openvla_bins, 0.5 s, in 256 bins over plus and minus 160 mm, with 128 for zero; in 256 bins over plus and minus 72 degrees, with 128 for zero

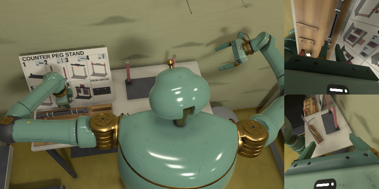R 378 -176 1269, -82 29 50, 1 -86 51, 110. L -365 45 1275, 3 48 88, -19 -86 48, 24. Base. Camera 1232, 0 -51 -86

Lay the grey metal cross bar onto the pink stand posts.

128 128 128 128 128 128 255 95 148 145 125 129 133 57 128 128 128
